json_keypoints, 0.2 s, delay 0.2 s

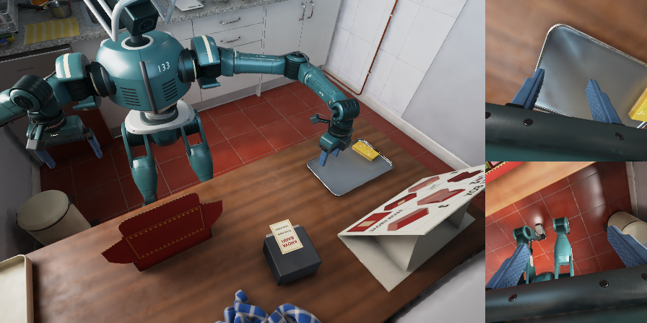R 349 -229 1080, 0 0 -100, 0 -100 0, 110. L 452 537 933, 0 1 -100, -36 93 1, 60. Base. Camera 970 43 1637, -63 21 -75, 31 95 1
{"right": {"points": [348.7, -229.4, 1200.2, 348.7, -164.2, 1080.2, 348.7, -294.2, 1080.1]}, "left": {"points": [452.5, 536.4, 1052.5, 438.0, 574.2, 932.8, 466.9, 499.9, 932.3]}, "base": [0.0, 0.0, 0.000]}

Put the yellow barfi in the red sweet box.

{"right": {"points": [348.4, -228.2, 1200.6, 348.4, -163.2, 1080.6, 348.4, -293.2, 1080.6]}, "left": {"points": [452.3, 537.3, 1052.1, 437.8, 574.9, 932.3, 466.7, 500.6, 932.0]}, "base": [-6.5, 34.3, 0.000]}
